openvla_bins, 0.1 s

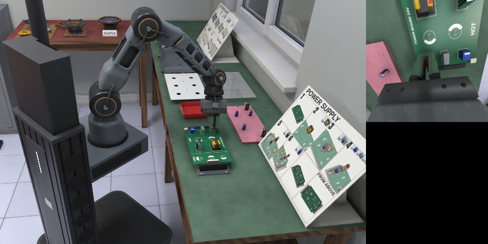R 122 11 1346, 0 97 24, -99 4 -15, 11. Base. Camera 790, 5 -84 -53

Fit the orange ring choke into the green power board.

128 130 129 128 128 128 0 128 128 128
